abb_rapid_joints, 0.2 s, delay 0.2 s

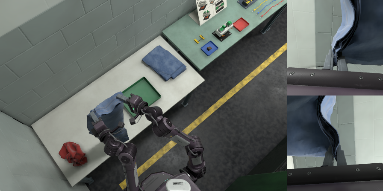R joints 159 6 -118 36 -58 34 39, 611 -80 1067, 91 30 -29, 30 1 95, 7. L joints 155 -10 -133 16 -64 42 38, 621 79 1066, 95 -9 -31, -31 1 -95, 8. Torso joints 933. Base. Camera 209 113 2206, 27 -24 -93, -64 -77 1
T_ROB_R: MoveAbsJ [159.2,5.8,-117.6,35.8,-58.2,34.2,39.3], vmax, fine, tool0;
T_ROB_R: g_MoveTo 6.7;
T_ROB_L: MoveAbsJ [155.4,-10.2,-132.9,15.7,-64.4,41.6,37.7], vmax, fine, tool0;
T_ROB_L: g_MoveTo 7.6;
Set_torso [932.7];
Set_base [0.0,0.0,0.0];

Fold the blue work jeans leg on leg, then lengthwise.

T_ROB_R: MoveAbsJ [158.6,5.5,-117.9,35.2,-57.8,34.4,39.2], vmax, fine, tool0;
T_ROB_R: g_MoveTo 5.2;
T_ROB_L: MoveAbsJ [154.9,-10.3,-133.4,15.5,-63.6,41.7,38.3], vmax, fine, tool0;
T_ROB_L: g_MoveTo 5.1;
Set_base [34.0,-0.6,-0.1];
